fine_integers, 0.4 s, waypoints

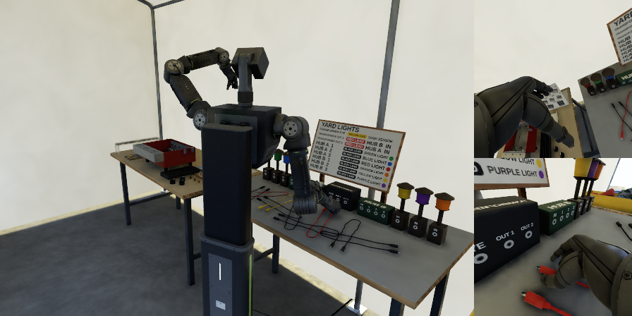R 454 -318 841, 60 -1 -80, -1 -100 1, 18, tips 13 18 105, 13 61 106, 5 37 62, -8 34 56, -18 33 50. L 480 306 1446, 0 0 -100, -100 0 0, 81, tips 13 10 103, 18 -89 104, 3 -90 105, -11 -90 102, -24 -88 86. Base. Camera -1125 -606 1570, 84 46 -28, 48 -88 0
45437,-31754,84075,29712,-125,9924,1843,1289,1785,10455,1279,6116,10556,523,3660,6222,-836,3373,5559,-1821,3293,5010,47996,30565,144612,22209,-22199,1,8060,1266,1036,10330,1775,-8905,10425,335,-8955,10525,-1056,-9011,10210,-2365,-8789,8573,0,0,0

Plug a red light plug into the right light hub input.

45402,-31592,83490,29729,-113,9920,1846,1281,1803,10454,1270,6155,10551,522,3668,6222,-838,3379,5634,-1794,3296,5084,47993,30597,144589,22216,-22205,8,8060,1266,1036,10330,1775,-8905,10425,335,-8955,10525,-1056,-9011,10210,-2365,-8789,8573,-4,-1,0
